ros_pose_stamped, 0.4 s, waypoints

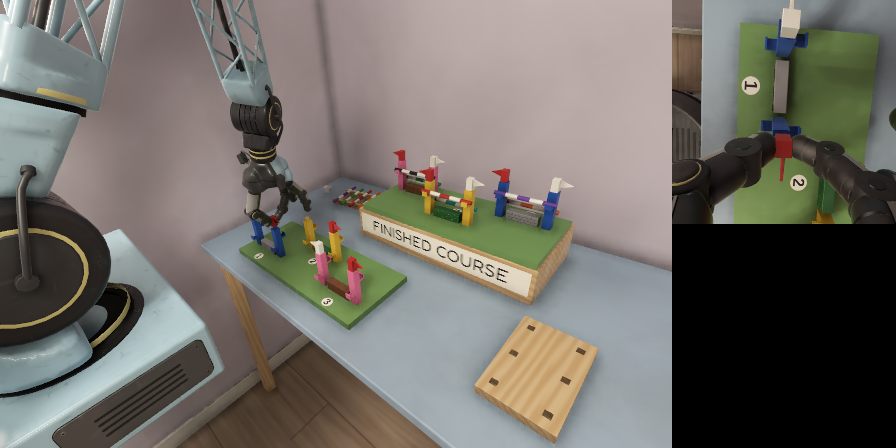R 498 276 143, 5 23 -97, 100 1 5, 8, tips 0 -17 175, 30 94 176, 0 14 177, -30 94 176. Base. Camera 114 -432 544, 56 66 -50, 72 -69 -12
pose: {position: {x: 0.4976, y: 0.2756, z: 0.1425}, orientation: {x: -0.698, y: -0.706, z: -0.101, w: 0.064}}
gripper: {position: 0.0077}
thumb: {thumb_x: 0.0000, thumb_y: -0.0172, thumb_z: 0.1748}
index: {index_x: 0.0303, index_y: 0.0941, index_z: 0.1764}
middle: {middle_x: 0.0000, middle_y: 0.0138, middle_z: 0.1773}
ring: {ring_x: -0.0303, ring_y: 0.0941, ring_z: 0.1760}
base: {forward: 0.0000, left: 0.0000, turn_left: 0.000}

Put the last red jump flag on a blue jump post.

pose: {position: {x: 0.4975, y: 0.2750, z: 0.1370}, orientation: {x: -0.699, y: -0.705, z: -0.101, w: 0.064}}
gripper: {position: 0.0000}
thumb: {thumb_x: 0.0000, thumb_y: -0.0018, thumb_z: 0.1682}
index: {index_x: 0.0303, index_y: 0.0940, index_z: 0.1764}
middle: {middle_x: 0.0000, middle_y: -0.0117, middle_z: 0.1646}
ring: {ring_x: -0.0303, ring_y: 0.0942, ring_z: 0.1759}
